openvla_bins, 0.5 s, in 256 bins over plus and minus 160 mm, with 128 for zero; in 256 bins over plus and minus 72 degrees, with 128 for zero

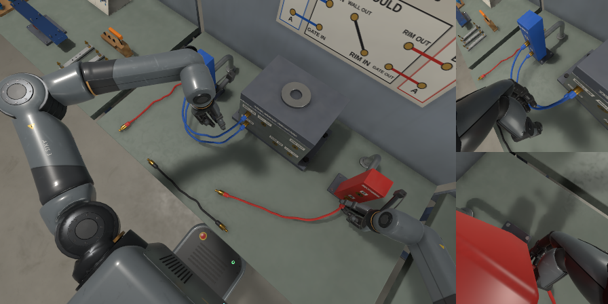R 415 187 788, -46 -28 84, 57 64 52, 20, tips 16 29 124, 25 67 125, 6 65 125, -14 43 57. L -33 -93 734, 44 59 68, 57 40 -72, 30, tips 17 -23 123, 26 -70 124, 6 -70 124, -13 -40 67. Base. Camera 871, 0 -34 -94

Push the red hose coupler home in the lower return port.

113 143 125 125 127 132 53 128 128 128 128 128 128 128 128 128 128 127 133 128 128 128 128 128 128 79 128 128 128 128 128 128 128 128 128 128 128 128 128 128 128
